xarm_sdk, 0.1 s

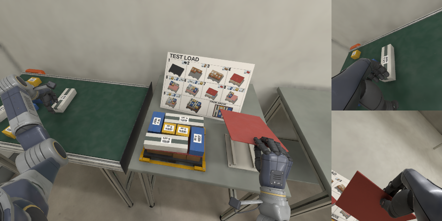R 424 -255 202, 98 -3 -22, 22 -1 98, 0, tips 16 37 123, 22 49 125, 4 49 124, -12 48 121, -27 49 110. L 578 619 105, 0 0 -100, -90 -43 0, 58, tips 15 -10 125, 21 -83 126, 4 -83 125, -12 -83 122, -27 -85 109. Base. Camera 112 12 643, 68 8 -73, 12 -99 0
right.set_servo_cartesian([424.5, -255.2, 201.5, 102.7, -0.4, 88.2])
right.set_gripper_position(0)
right.move_thumb(15.9, 37.3, 122.9)
right.move_index(21.8, 49.4, 125.3)
right.move_middle(4.2, 49.0, 124.0)
right.move_ring(-11.9, 48.1, 121.4)
right.move_little(-27.2, 49.4, 109.7)
left.set_servo_cartesian([578.2, 618.6, 104.7, -179.8, -0.3, -64.8])
left.set_gripper_position(510)
left.move_thumb(15.3, -10.3, 124.5)
left.move_index(20.9, -82.7, 125.6)
left.move_middle(3.7, -83.1, 125.0)
left.move_ring(-12.5, -83.0, 121.7)
left.move_little(-26.9, -85.1, 108.8)
base.move(0.0, 0.0, 0.0)

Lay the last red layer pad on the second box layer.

right.set_servo_cartesian([423.7, -254.1, 203.4, 102.7, -0.3, 89.5])
right.move_thumb(16.0, 60.4, 112.9)
right.move_index(18.4, 29.0, 114.9)
right.move_middle(4.7, 43.1, 120.6)
right.move_ring(-11.2, 44.3, 119.7)
right.move_little(-27.1, 49.3, 109.7)
left.set_servo_cartesian([578.1, 618.8, 104.6, -179.8, -0.3, -64.8])
left.set_gripper_position(505)
left.move_thumb(15.4, -10.3, 124.6)
left.move_index(20.9, -82.5, 125.6)
left.move_middle(3.6, -83.0, 125.0)
left.move_ring(-12.5, -83.1, 121.7)
left.move_little(-27.0, -85.1, 108.8)
base.move(0.0, 0.1, 0.0)
